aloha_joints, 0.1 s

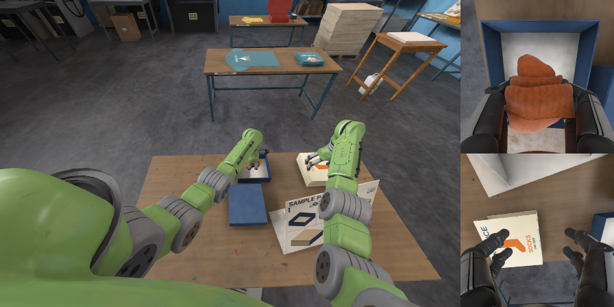R joints 8 30 38 35 137 124 24, 645 -280 182, 4 0 -100, -25 97 -1, 90, tips 18 -53 147, 18 53 147, -18 53 147, -18 -53 147. L joints -14 28 27 33 33 -97 61, 632 49 69, 10 -9 -99, -95 -32 -6, 24, tips 18 24 146, 18 -16 147, -18 -19 147, -18 18 147. Torso joints 818. Base. Camera 107 21 838, 58 18 -79, 30 -96 0
[-0.236, 0.481, 0.472, 0.580, 0.580, -1.699, 1.070, 0.19, 0.018, 0.024, 0.146, 0.018, -0.016, 0.147, -0.018, -0.019, 0.147, -0.018, 0.018, 0.147, 0.148, 0.516, 0.656, 0.613, 2.392, 2.166, 0.415, 0.71, 0.018, -0.053, 0.147, 0.018, 0.053, 0.147, -0.018, 0.053, 0.147, -0.018, -0.053, 0.147, 0.818, 0.000, 0.000, 0.000]

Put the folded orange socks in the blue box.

[-0.236, 0.514, 0.389, 0.553, 0.534, -1.588, 1.017, 0.17, 0.018, 0.023, 0.146, 0.018, -0.014, 0.146, -0.018, -0.016, 0.146, -0.018, 0.015, 0.147, 0.179, 0.518, 0.643, 0.624, 2.409, 2.135, 0.401, 0.71, 0.018, -0.053, 0.147, 0.018, 0.053, 0.147, -0.018, 0.053, 0.147, -0.018, -0.053, 0.147, 0.818, 0.000, 0.000, 0.000]
